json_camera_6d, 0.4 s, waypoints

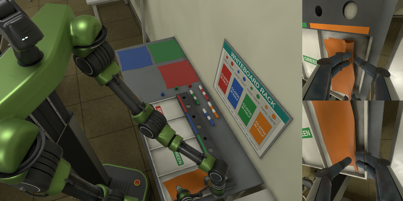R 144 482 1127, -5 33 94, 29 91 -30, 9, tips 0 -11 143, 12 15 145, -12 15 145. L 298 438 1150, -4 33 94, 29 91 -30, 6, tips 0 12 143, 12 -11 144, -12 -12 145. Base. Camera 1227, -6 -62 -78
{"right": {"position": [0.144, 0.482, 1.127], "rotation": [0.955, -0.260, 0.141, 0.291, 0.908, -0.300], "gripper": 0.009, "thumb": [0.000, -0.011, 0.143], "index": [0.012, 0.015, 0.145], "middle": [-0.012, 0.015, 0.145]}, "left": {"position": [0.298, 0.438, 1.150], "rotation": [0.955, -0.264, 0.138, 0.294, 0.906, -0.303], "gripper": 0.006, "thumb": [0.000, 0.012, 0.143], "index": [0.012, -0.011, 0.144], "middle": [-0.012, -0.012, 0.145]}, "base": [0.000, 0.000, 0.000]}

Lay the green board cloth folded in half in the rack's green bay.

{"right": {"position": [0.141, 0.442, 1.083], "rotation": [0.955, -0.265, 0.135, 0.295, 0.789, -0.539], "gripper": 0.037, "thumb": [0.000, -0.028, 0.145], "index": [0.012, 0.027, 0.146], "middle": [-0.012, 0.027, 0.146]}, "left": {"position": [0.293, 0.398, 1.105], "rotation": [0.954, -0.266, 0.137, 0.297, 0.787, -0.541], "gripper": 0.037, "thumb": [0.000, 0.028, 0.146], "index": [0.012, -0.027, 0.146], "middle": [-0.012, -0.026, 0.147]}, "base": [0.000, 0.000, 0.000]}
